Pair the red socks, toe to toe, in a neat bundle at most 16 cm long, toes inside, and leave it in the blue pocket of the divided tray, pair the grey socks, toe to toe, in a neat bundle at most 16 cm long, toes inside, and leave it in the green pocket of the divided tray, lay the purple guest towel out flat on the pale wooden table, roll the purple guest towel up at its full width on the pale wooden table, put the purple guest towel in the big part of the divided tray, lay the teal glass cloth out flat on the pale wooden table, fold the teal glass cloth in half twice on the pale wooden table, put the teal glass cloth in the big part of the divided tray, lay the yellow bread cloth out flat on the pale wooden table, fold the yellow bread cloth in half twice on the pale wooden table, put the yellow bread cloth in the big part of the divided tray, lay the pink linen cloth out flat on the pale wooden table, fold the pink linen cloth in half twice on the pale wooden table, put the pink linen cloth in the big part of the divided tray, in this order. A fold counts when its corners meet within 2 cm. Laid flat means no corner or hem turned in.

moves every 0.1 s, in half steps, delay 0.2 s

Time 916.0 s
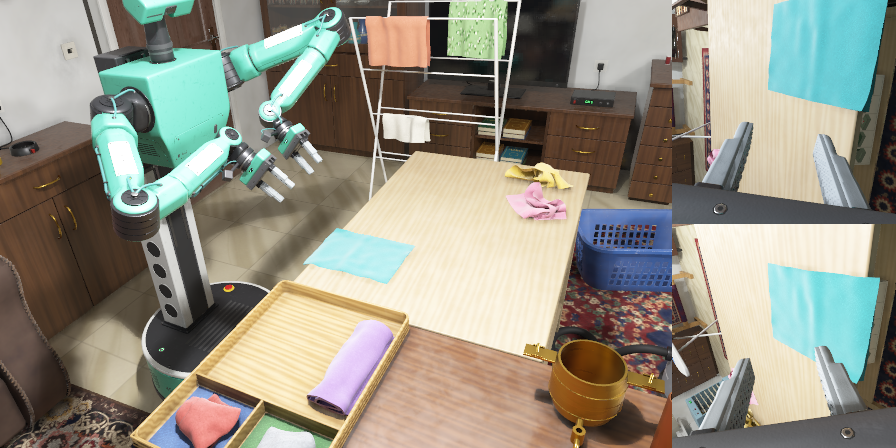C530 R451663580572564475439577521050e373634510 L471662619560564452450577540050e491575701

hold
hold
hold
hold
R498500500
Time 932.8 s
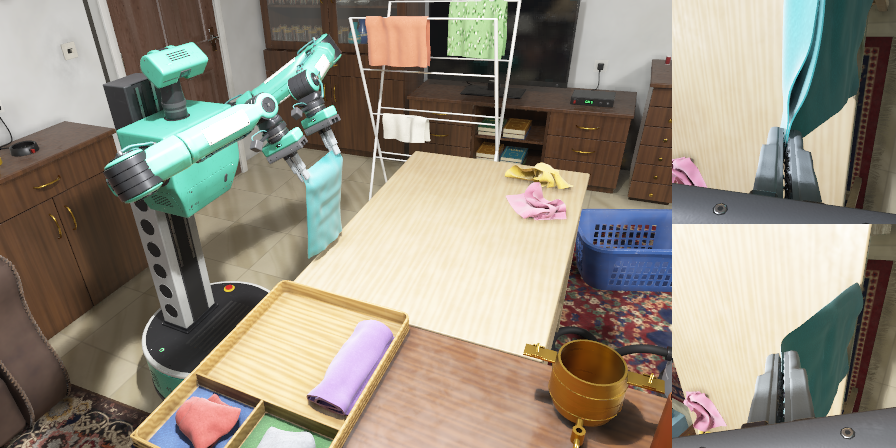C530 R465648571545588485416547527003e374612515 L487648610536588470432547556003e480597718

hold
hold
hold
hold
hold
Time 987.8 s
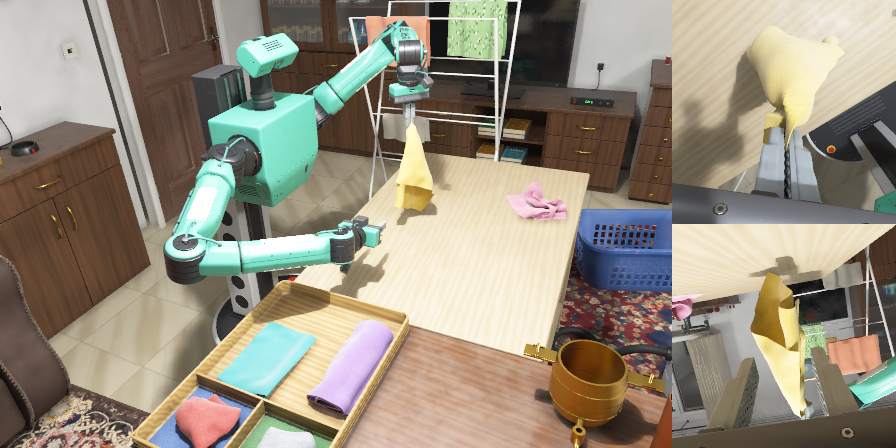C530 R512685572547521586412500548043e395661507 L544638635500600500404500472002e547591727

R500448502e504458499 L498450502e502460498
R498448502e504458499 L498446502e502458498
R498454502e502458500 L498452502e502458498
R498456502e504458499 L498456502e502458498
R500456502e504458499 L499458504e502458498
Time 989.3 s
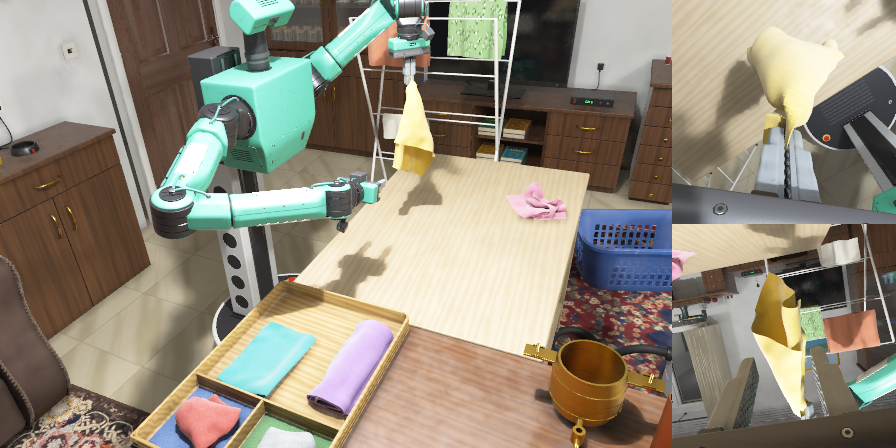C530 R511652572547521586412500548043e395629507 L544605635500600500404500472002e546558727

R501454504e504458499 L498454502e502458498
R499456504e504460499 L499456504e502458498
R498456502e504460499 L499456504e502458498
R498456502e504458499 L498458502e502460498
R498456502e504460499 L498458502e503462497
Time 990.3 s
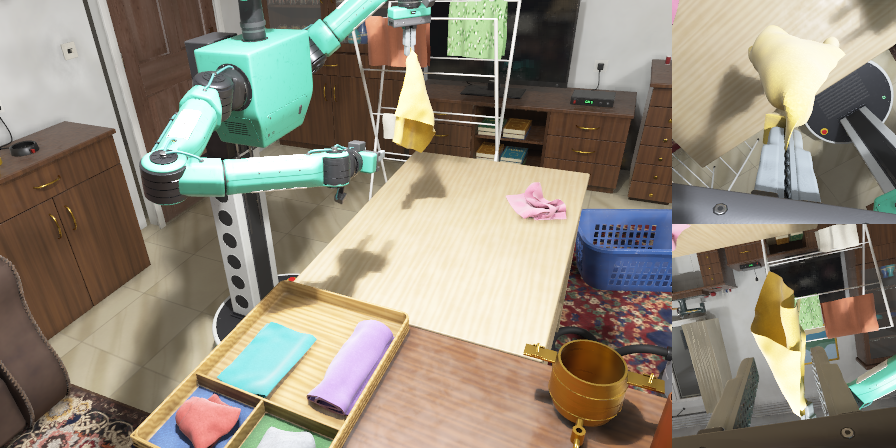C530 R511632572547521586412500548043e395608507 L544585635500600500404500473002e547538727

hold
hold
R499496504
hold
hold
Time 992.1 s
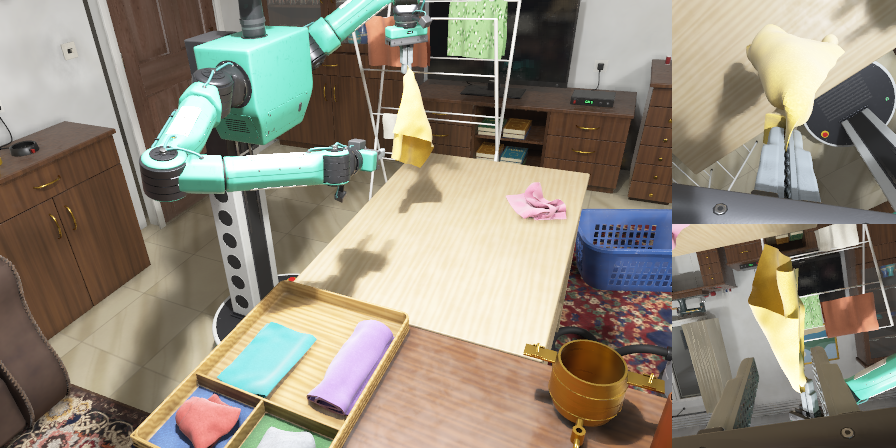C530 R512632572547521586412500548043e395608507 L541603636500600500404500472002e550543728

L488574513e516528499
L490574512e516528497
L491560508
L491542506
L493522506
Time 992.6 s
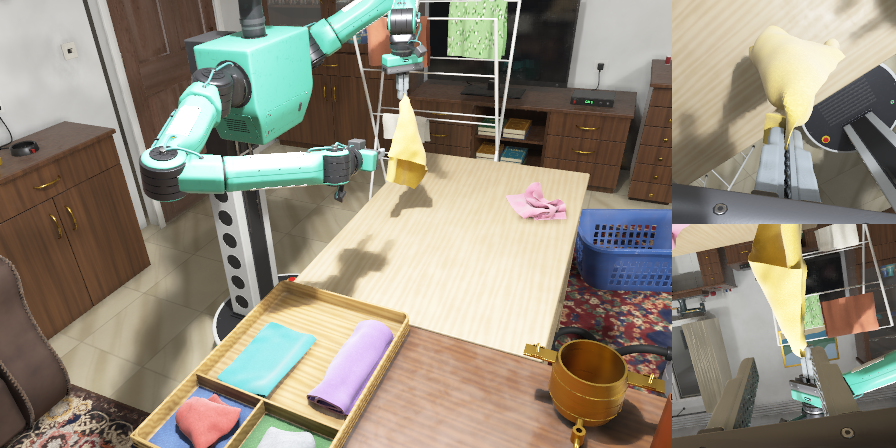C530 R512632572547521586412500548043e395608507 L539622638500600500404500472002e554550728

L497506505
hold
hold
hold
hold
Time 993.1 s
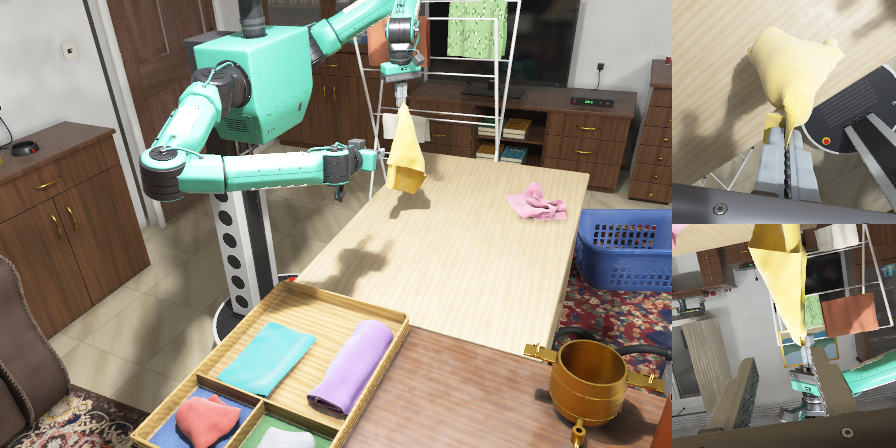C530 R512632572547521586412500548043e395608507 L538625639500600500404500472002e555551728

hold
hold
hold
hold
hold
hold
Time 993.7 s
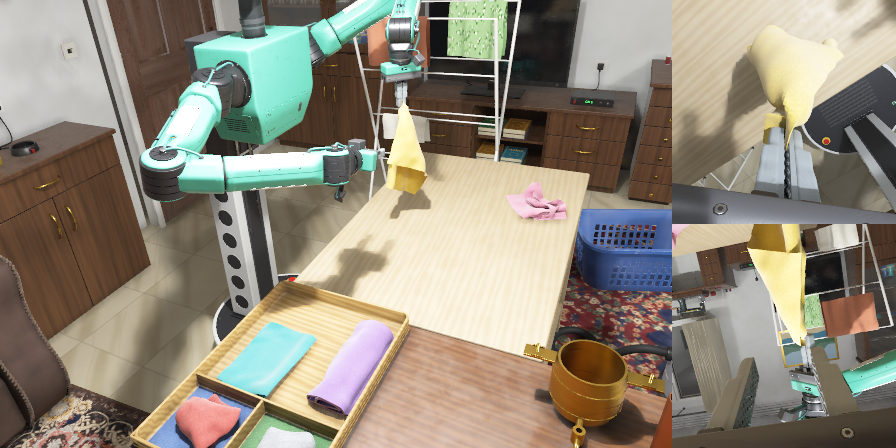C530 R512632572547521586412500548043e395608507 L538625638500600500404500472002e555551728

R500502502500500498500 L500498502500496500500
R502506502499500496500 L500498500500490500500
R505510503497500495500 L500498500500482500500
R507514505494500493500 L498498500500478500500
R509516506494502493500 L498498502500476500500
R510516510496502493500 L498498502500476498500
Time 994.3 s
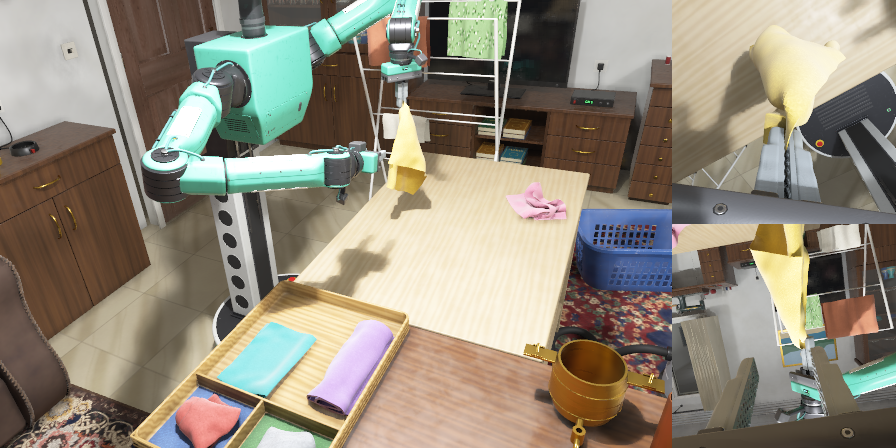C530 R513634572548521585412504548043e396609507 L539624638500600500408500462002e555551728

R511514514494500493500 L498498502500476498500e495490497
R512514516494500493503 L498498502500476500500e493490497
R514516517494500493500 L498498502498476500500e496494499
R514516519496502493496 L500498502498476500500e498496498
R517514521494502493500 L500498502500476500500
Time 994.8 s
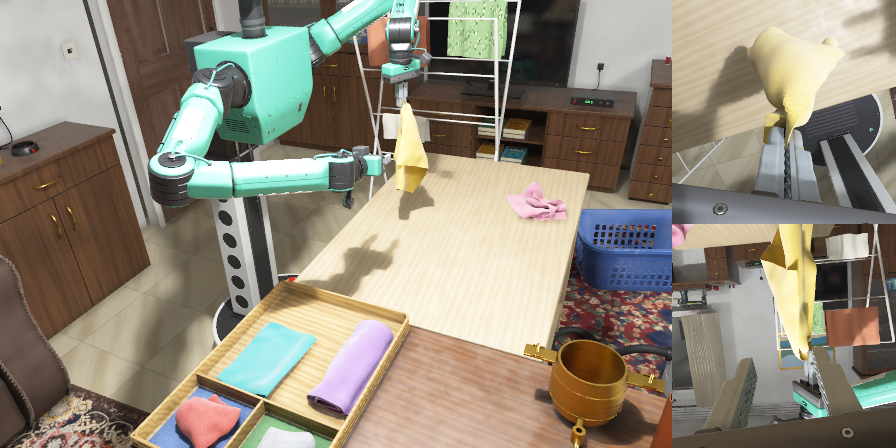C530 R516639575550522584413512548046e400613507 L538625638500600500418500442002e553548727

R517514523494500493500 L498498502500474500500
R520516524494500493500 L498498502500476500500
R518518525494500493500 L500498502500476500500
R518518527494502493500 L500498502500476500500
R520518528496502493503 L499498504500474500500
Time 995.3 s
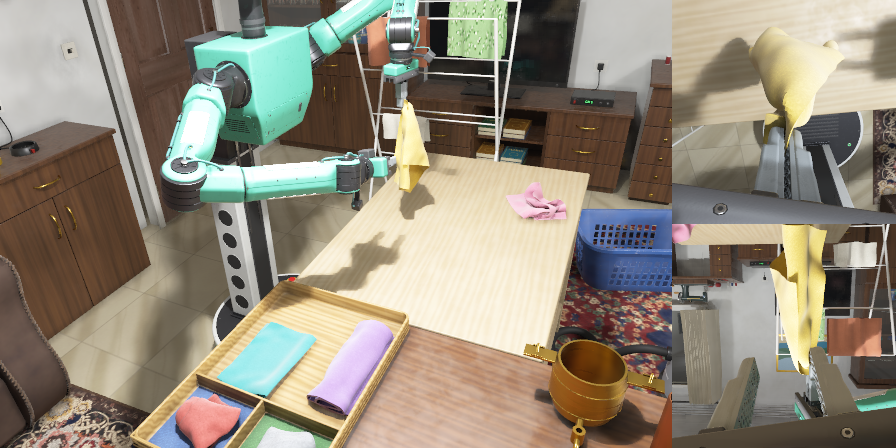C530 R521643580552522583415519548042e405616508 L539624638500600500433500426002e553547727

R520518528496500493500 L497498505500474500500
R520518528494500493495 L497500503500476500500
R521516530494502493500e534510505 L498500500500476500500e494488493
R521514532494502491500 L498498500500476500500
R524514536494500491500 L498498502500476498500
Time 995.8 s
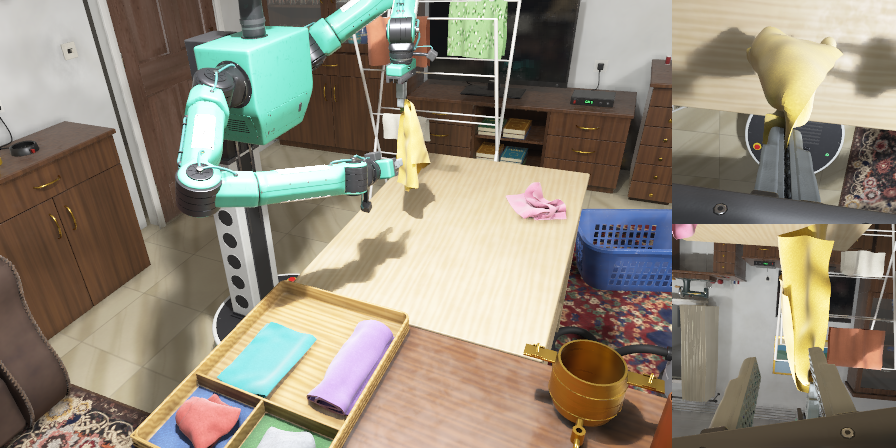C530 R527649587554522581416527548040e412620509 L539625638500600500451500413002e552545727

R527516539494500493497 L498500502500476498500
R532516546494502493500 L498500502500476500500
R536516552494502491500 L498498502500478500500
R537518558494500491500 L498498502500478500500
R535516560494500491500 L498498502498478500500
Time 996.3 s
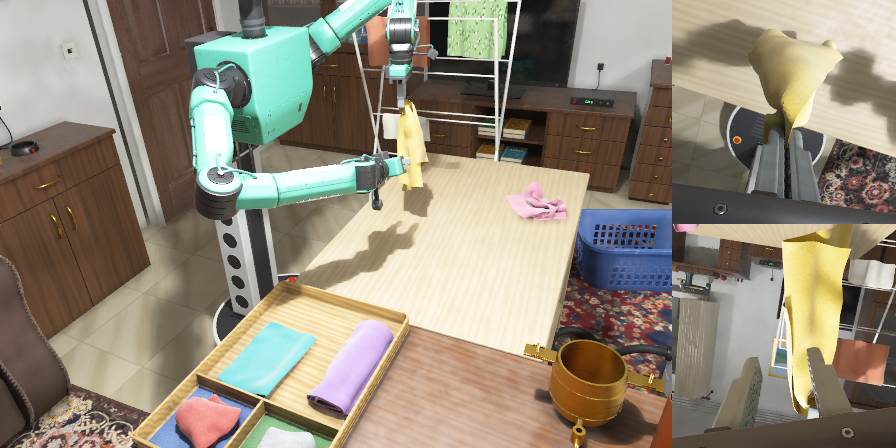C530 R535653598556522580419535547037e423625512 L539625638501600500470501405002e550543726

R529512551494502493500 L500498502498480500500
R522506538495502495503 L498498502500486500500
R510502520
R502500508500500498497 L496498501500498500500
hold
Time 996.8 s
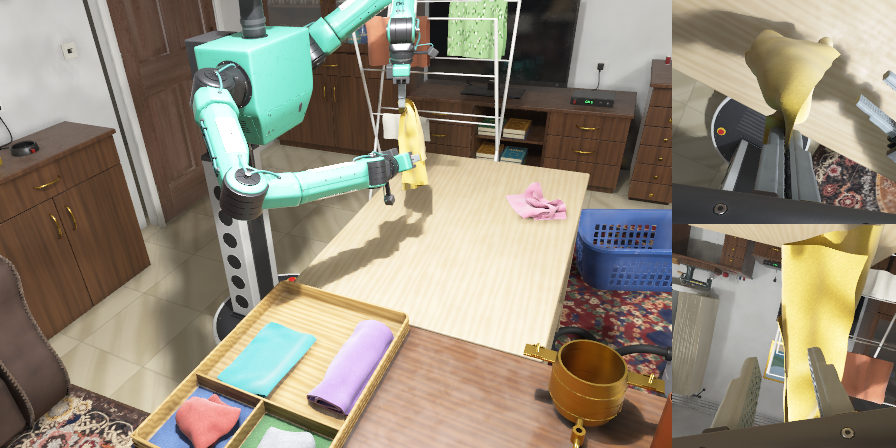C530 R542656609557522579421541546040e434627516 L539625638501600500484500401002e550542726

hold
hold
hold
hold
hold
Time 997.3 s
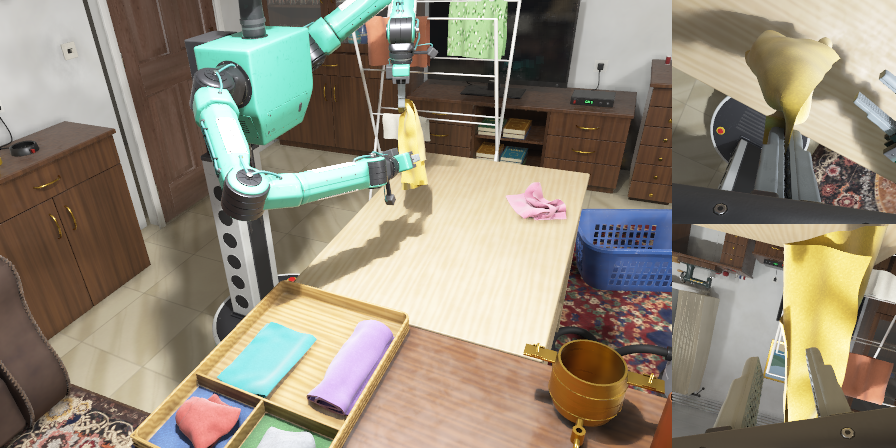C530 R542656609557522579421542546036e434628516 L539625638500600500484500401002e550542726

hold
hold
hold
hold
hold
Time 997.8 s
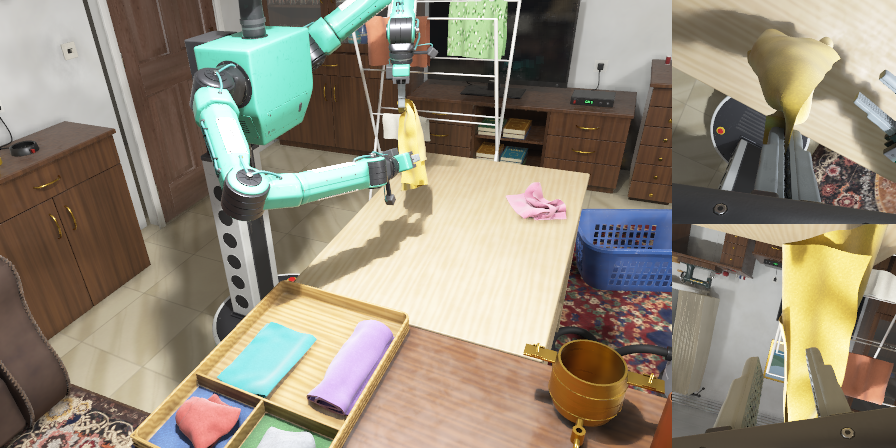C530 R542656609557522579421542546036e434628516 L539625638500600500484500401002e550542726

hold
hold
R506498511497504505503
R512498520491508508496
R521500532484512512500
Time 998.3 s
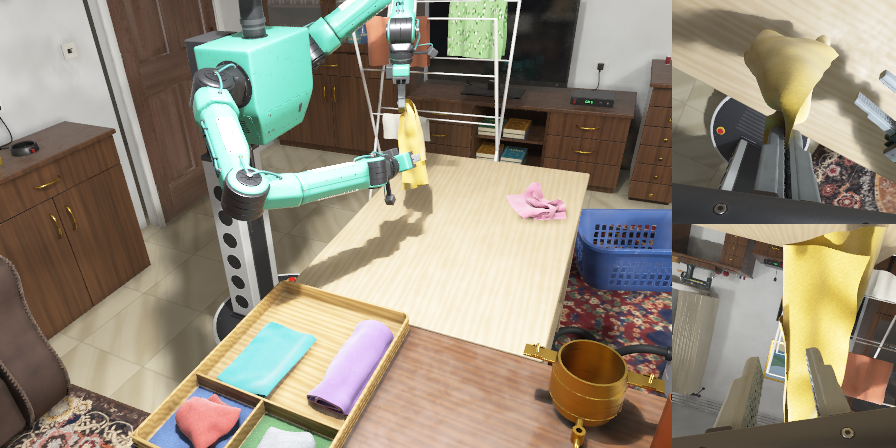C530 R543656609558523578421541546039e435627516 L539625638500600500484500401002e550542726

R524504538481514514500
R524504536481514516500
R522508528483514514496
R520508524488510509500
R520510524
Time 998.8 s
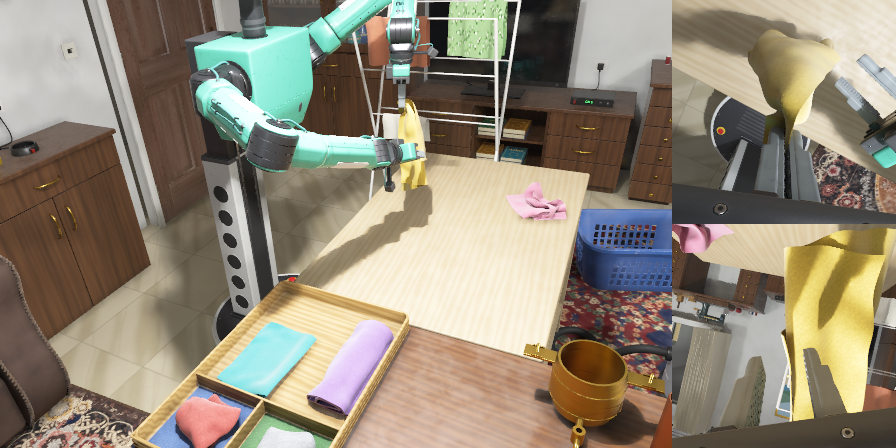C530 R549658617563540567422538550028e457594521 L539625638500600500484500401002e550542726

R517512521
R515514515
R511512514
R508510510500500500503
R504504507500500500503
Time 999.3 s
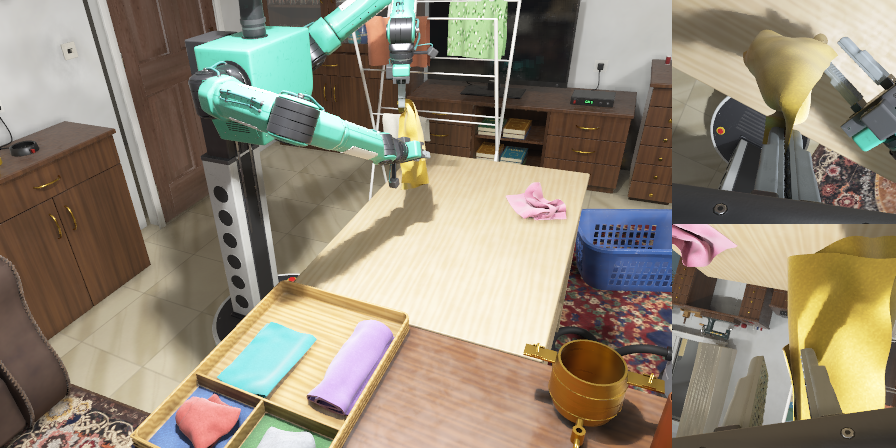C530 R554661622563543564422538550028e465591527 L539625638500600500484500401002e550542726

R499500504500500500495
L498498500
hold
hold
hold
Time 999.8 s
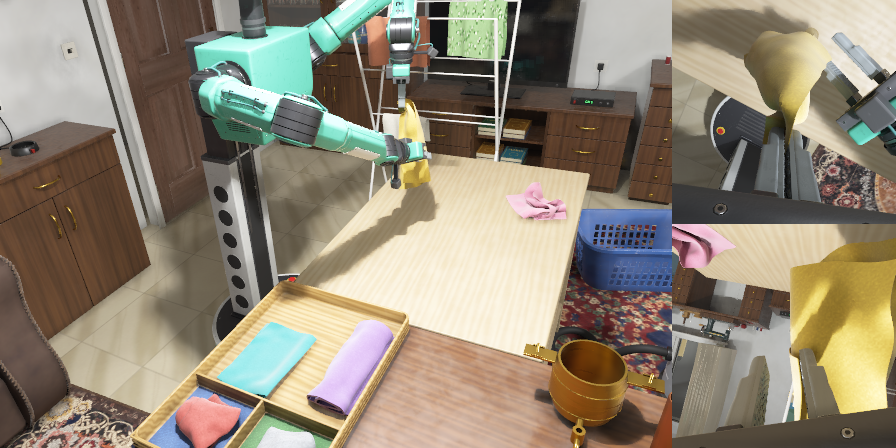C530 R554662623563543565422538550026e466592527 L539625638500600500484500401002e550542726

hold
hold
hold
hold
hold
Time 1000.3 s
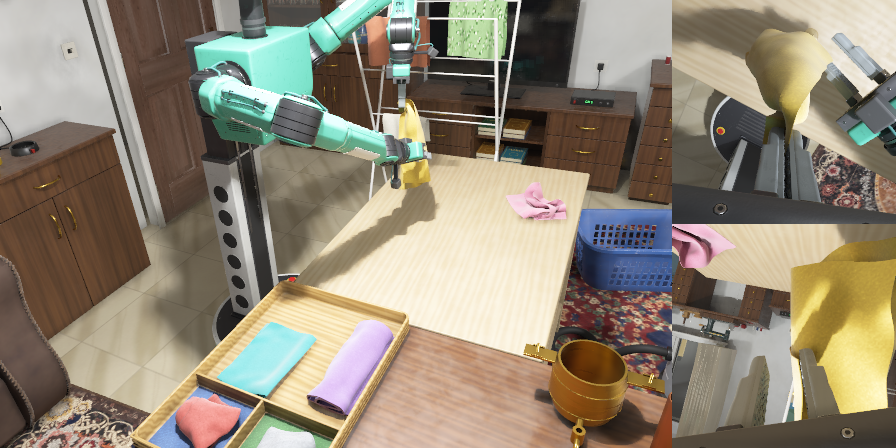C530 R554662623563543565422538550026e466592527 L539625638500600500484500401002e550542726

hold
R494500501500500500492
R491500504500500500484
R489500506
R489500506500500500490
R491502506
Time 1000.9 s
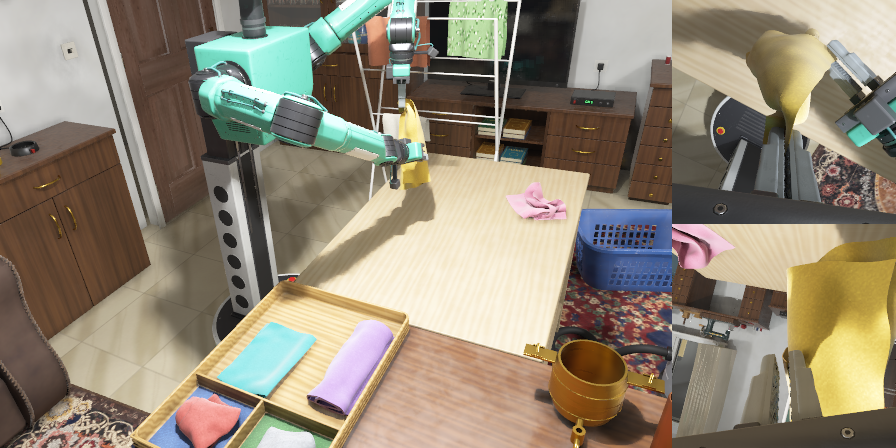C530 R553662624563543565422538550010e466591527 L539625638500600500484500401002e550542726

R493502504
hold
hold
hold
hold
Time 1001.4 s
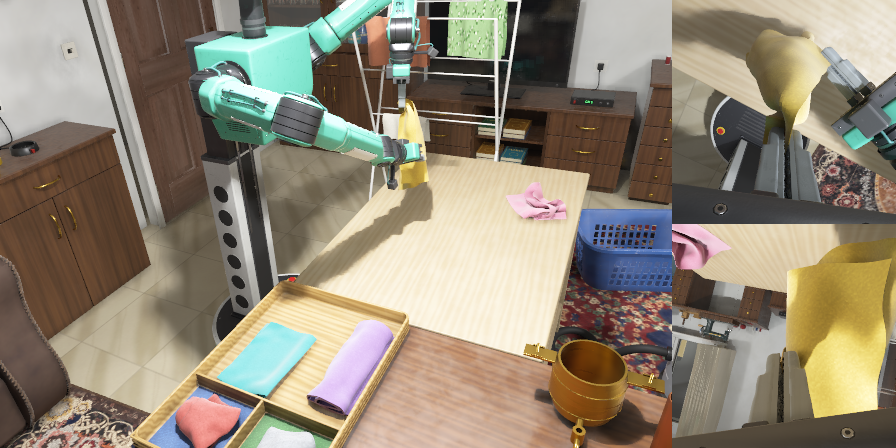C530 R552663624563543565422538550002e467591528 L539625638500600500484500401002e550542726

hold
hold
hold
hold
hold
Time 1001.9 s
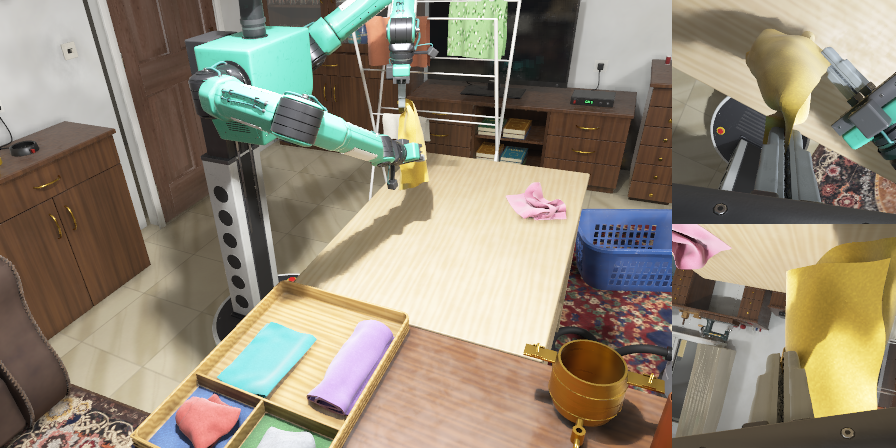C530 R552663624563543565422538550002e466591528 L539625638500600500484500401002e550542726

hold
R496496499498500500500 L498498502
R492492493494500501500 L502504508500506498500
R487484486489500506500 L508510517499514496500
R477474476482502510500 L514516528499524496500e505514525
R471466469476502513500 L518518535497530495500e506518536
R469462470475502516500 L518520537497532495500e506524540
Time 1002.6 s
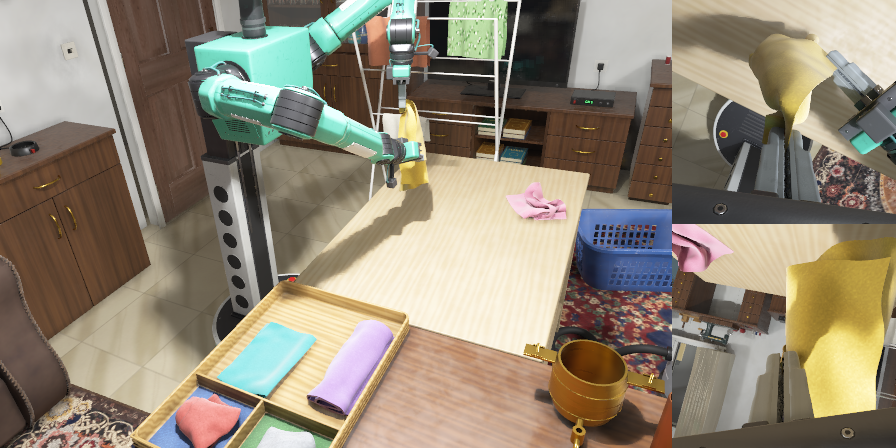C530 R550661622562548562421538549002e467578530 L540626640502600500478500403002e550544729

R470462474475502516500 L518520535499534494500e508526535
R471464478475502516500 L516520527499534494500e506526529
R473464479473502516500 L515520521499534494500e506524527
R475466487475504518500 L510522516497534495500e505524523
R478464494477504517500 L505520513494534493500
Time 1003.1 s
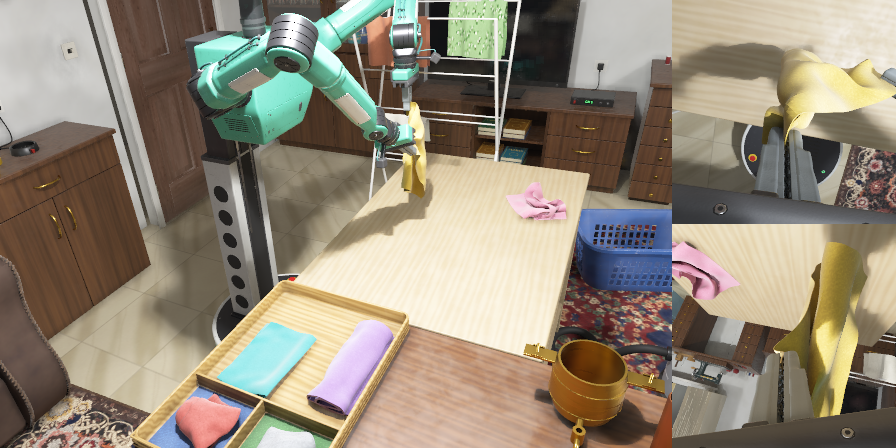C530 R543652615555568548417538542002e466544547 L545632648506600496450500413002e552550739

R482464502479506517500 L504516507492532491500
R485462505483508514500 L501514504490530492500
R487468507486508513500e490448578 L500512500491528494500
R487474505486508513500e489464555 L498510500491524494500
R488476503486508511500e489472545 L498508498491522494500
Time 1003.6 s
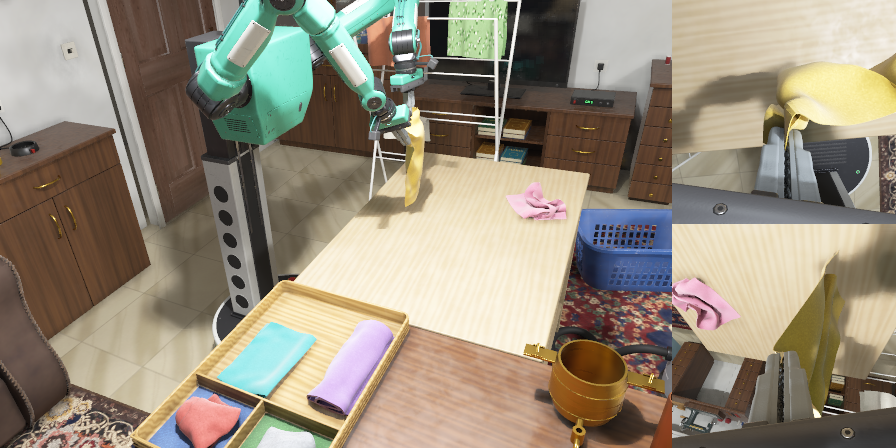C530 R539643614547582532415533540002e463522571 L547637651510599488427499431002e552555746

R488470503486510511500e486470548 L497508497491526494500
R485466507487512515500 L496510499490530492500
R486464509485510515500 L496512501488532492500
R485466507483510516500 L498512502488532492500
R487470505483510516500 L498510500488532492500
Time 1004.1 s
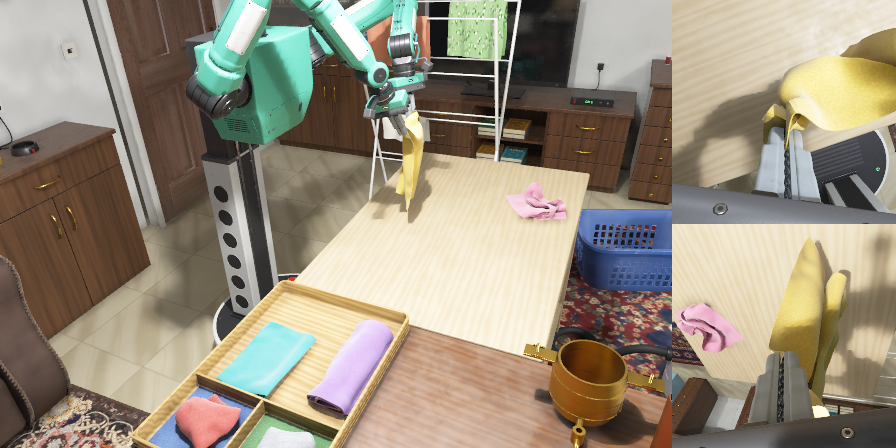C530 R536636616539591517415528544002e459514585 L547640651511597477413498451002e552561752

R486472501485510515500e494490530 L498510498488530492530e494522528
R487474499487508515500e497498507 L498510502486530493500e489526537
R489476496491508514500e502504491 L501510506482528494536e486534548
R492478500492506510500e504504489 L504510509481528498500
R492480502493502508500e502502491 L506512511480528500500
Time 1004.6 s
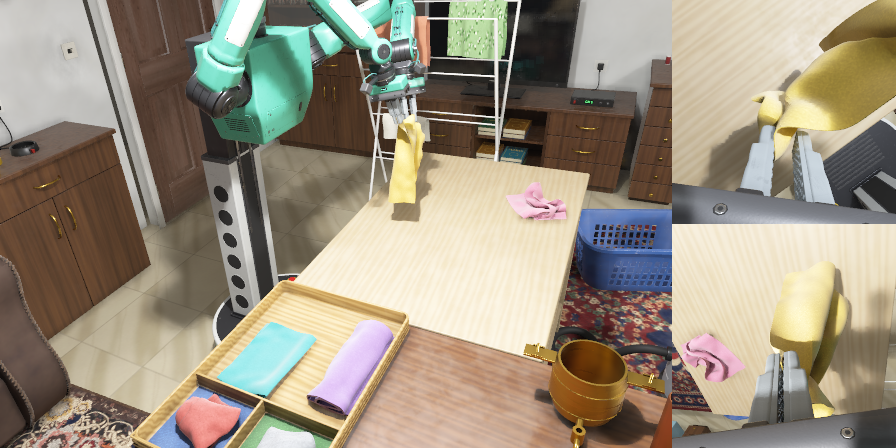C530 R533628617527596501415523547002e456511592 L548643651509592463403500477037e550568762

R492482502495500505500e500502492 L507512513478528503500
R492484500497500503500e499502488 L507510513478526503500
R494484499496500501500e501502485 L506510511478526503500
R494482499496500501500e501504485 L506510511480526502505
R495482497497500503500e501504487 L509512512480528504500
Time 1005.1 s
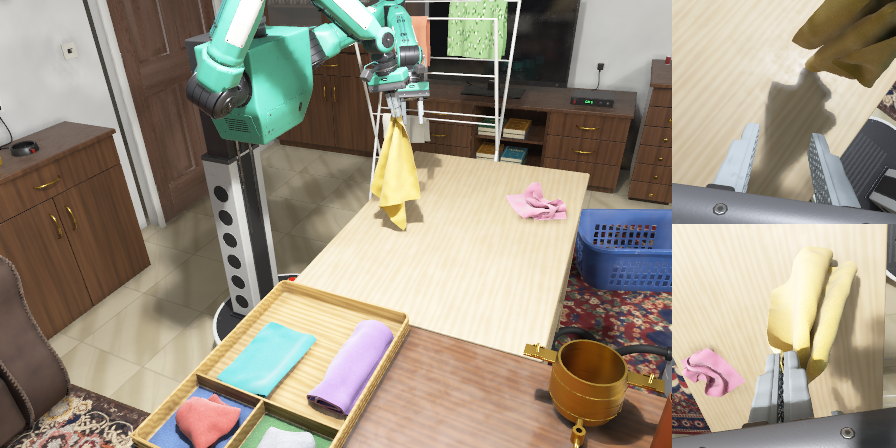C530 R532624617522598496415521548002e455510589 L551646655496584445400497502041e544579775

R496484499497500503500e503506487 L509512512480528504500
R496486501497500503500e505506487 L509510514478528503497
R496486499497500503500e505506487 L510510518478526503500
R493488497497500503500e506506489 L510510520478526503500
R494490499497500503500e506506489 L510508520480526502500
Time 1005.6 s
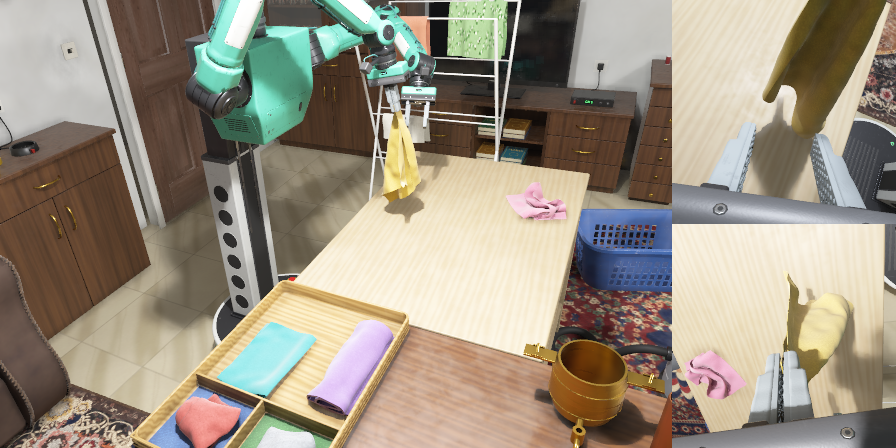C530 R532620617520598493414521547002e454511586 L553650658479572434404496527043e540588782

R494494499496500501500e507508486 L508506517484522501500
R496494499e509508486 L506502511488516501500
Re508506490 L501500506494508499504
hold
L496498499500500500497
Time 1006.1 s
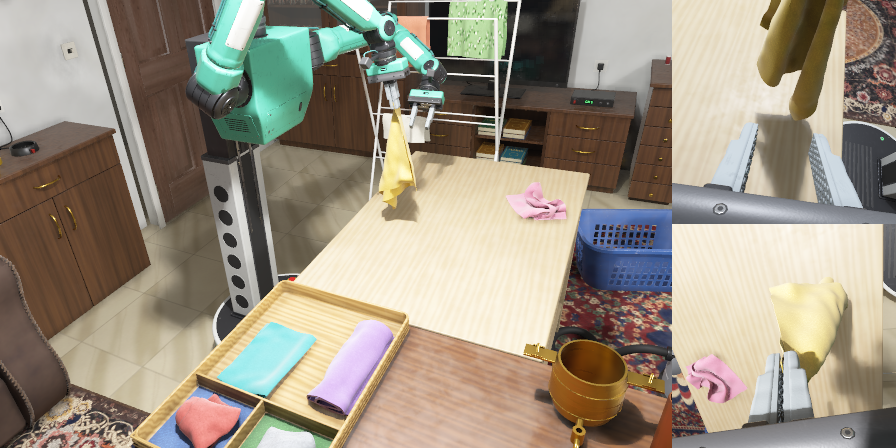C530 R531618617519598490414521547002e455512583 L556652662465561429410499544043e539592783

hold
hold
hold
hold
hold
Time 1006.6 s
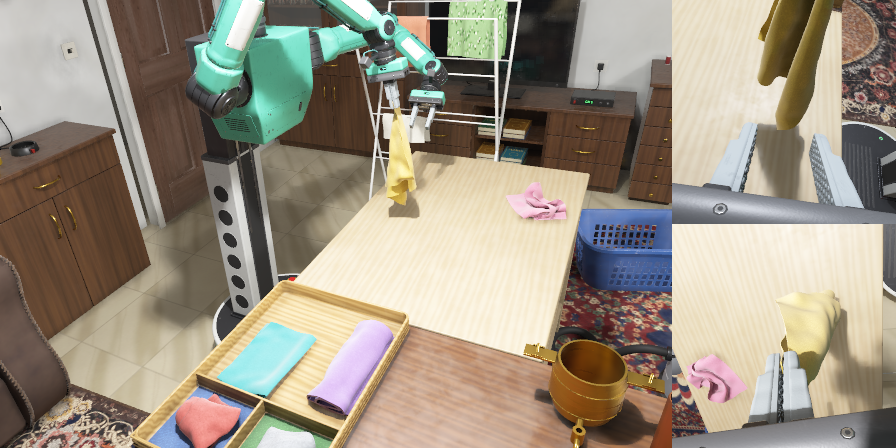C530 R531618617519598490414521547002e455512583 L556652662464561429411499545044e539592783

hold
R495498497 L496498499
L495498497
L495498497
hold
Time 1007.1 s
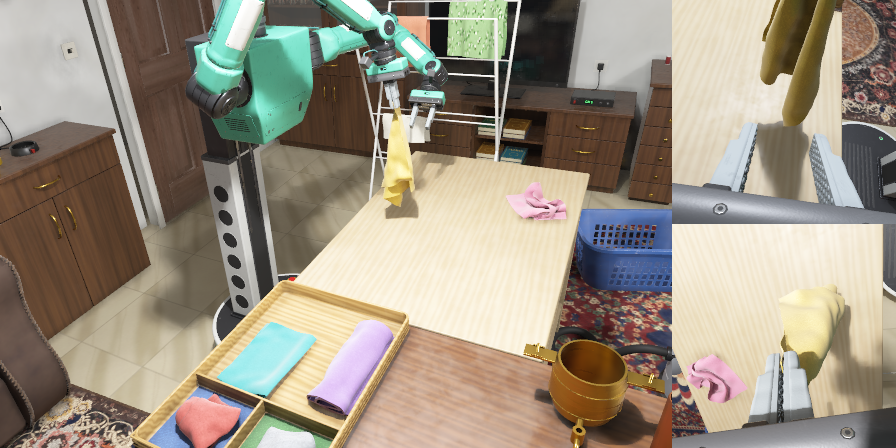C530 R531618617519598490414521547002e455512583 L556652662464561429411499545044e539592783

hold
hold
hold
hold
hold
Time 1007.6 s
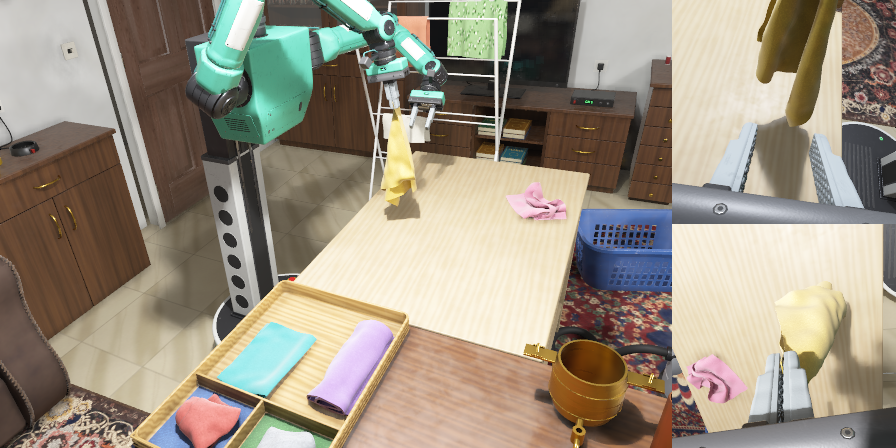C530 R531618617519598490414521547002e455512583 L556652662464561429411499545044e539592783

hold
hold
hold
hold
hold
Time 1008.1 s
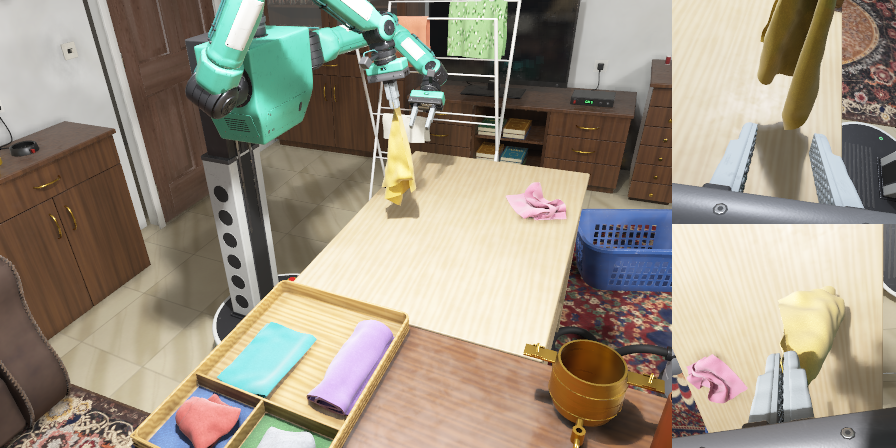C530 R531618617519598490414521547002e455512583 L556652662464561429411499545044e539592783

hold
hold
hold
hold
hold
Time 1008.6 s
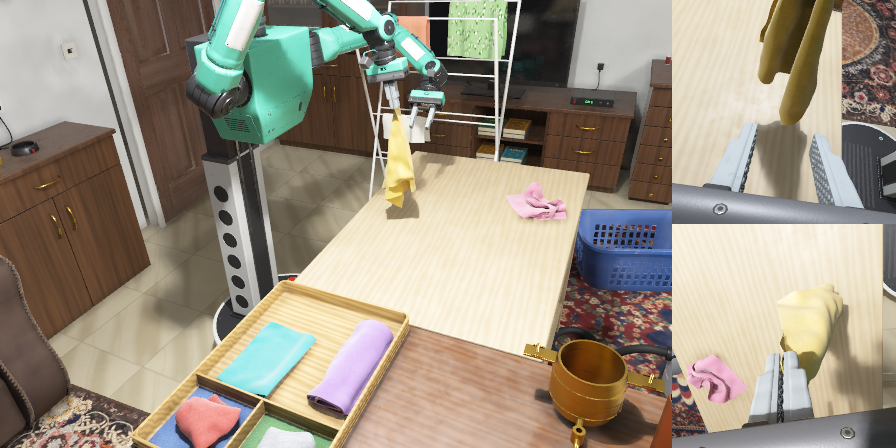C530 R531618617519598490414521547002e455512583 L556652662464561429411499545044e539592783

hold
hold
hold
hold
hold
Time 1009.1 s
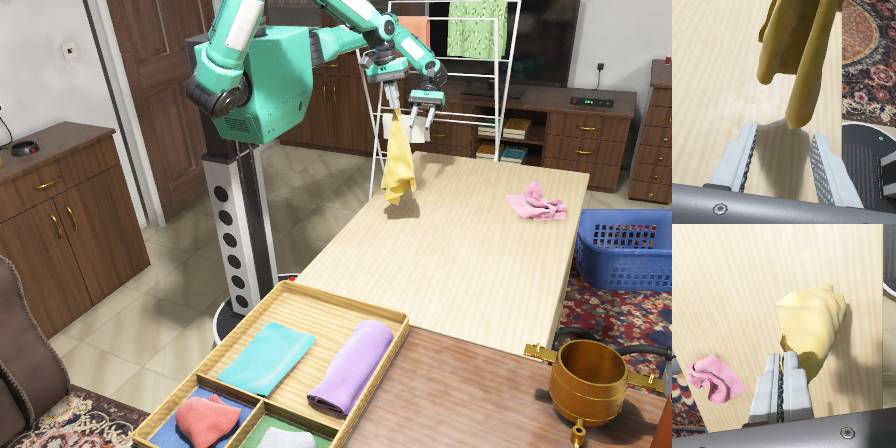C530 R531618617519598490414521547002e455512583 L556652662464561429411499545044e539592783

R496498499500494500500 L495500495
R498496498500486500500e508516472 L494502489498500500500
R497496497500478500500e512524450 L491506486
R497498495500472502500e511524448 L490508482498500500503
R497498495500470500500e508520459 L488508480498500500500
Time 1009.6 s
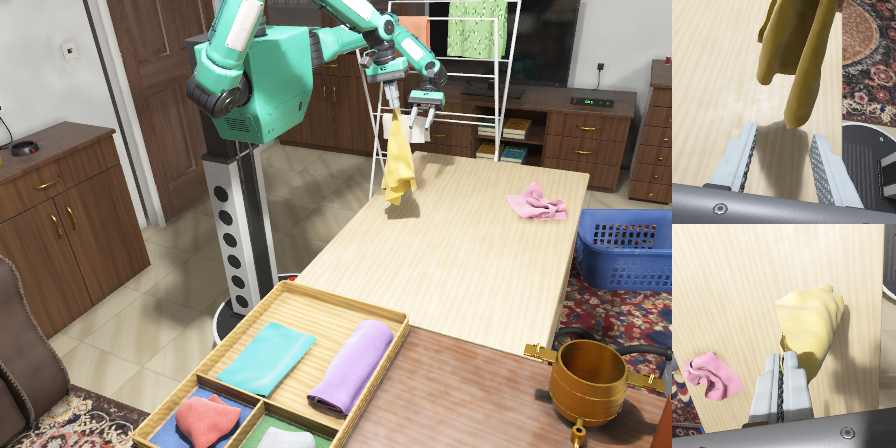C530 R531618617519598491411521541002e455514578 L556653661464560429410500545044e540593782

R498498498500470500500 L488508482496498501496
R498498498500470500500 L487506486496498501500
R498496498500470500500 L487506486
R497496497500468500500 L486508483498500500500
R497498495500470500500 L488510482496500501500
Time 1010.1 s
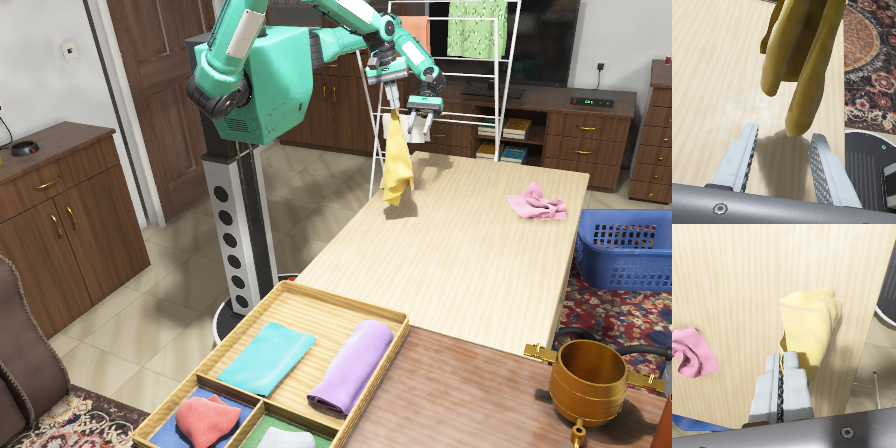C530 R531618616520598496404521516002e456518568 L553655657464558427410500544042e542593779

R497498495500470500500 L488508482496498501500
R495498497500470500500 L488506484496498501503
R495496497500468500500e502518473 L486506484
R495496497500468500500 L488508484498500500495
R495496497500470500500 L488508484498498500500
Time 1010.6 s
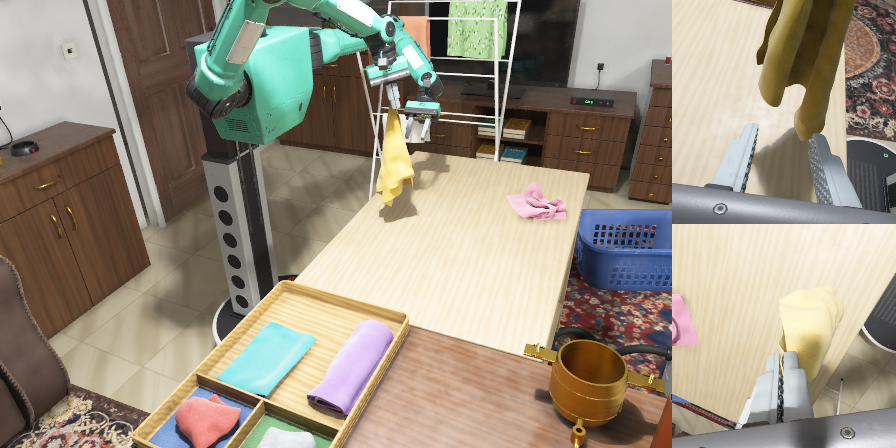C530 R531617615521598502403521489002e456522560 L551658652464556425410500543045e544595777

R495498497500470500500 L488508484496498501500
R497496495500470498500 L486506484
R497496495500470500500 L486506484498500502500
R495496495500470500500 L486508483497500503500
R495498497502468500500 L486510483
